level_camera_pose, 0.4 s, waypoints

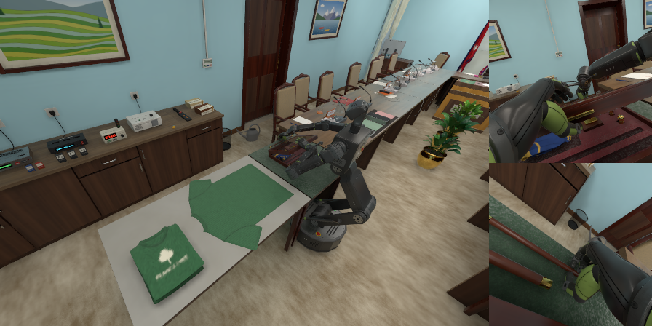R 439 1151 1840, -1 100 0, -66 0 75, 1, tips 18 34 106, 19 57 107, 6 43 68, -10 40 60, -21 40 54. L 558 987 1563, 5 70 72, 54 58 -61, 58, tips 15 -10 124, 21 -83 125, 4 -84 125, -12 -84 122, -28 -86 109. Base. Camera 1147, 2 62 79, 100 -4 0
R610788710499600500434500575001t500500500i500500500m500500500r500500500l500500500 L640747641505570572554558439058t500500500i500500500m500500500r500500500l500500500 B500500500

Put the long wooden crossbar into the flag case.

R610787710500600500433500574000t501502499i501498499m500500497r500501498l500501498 L640747641506570571555558439055t500498500
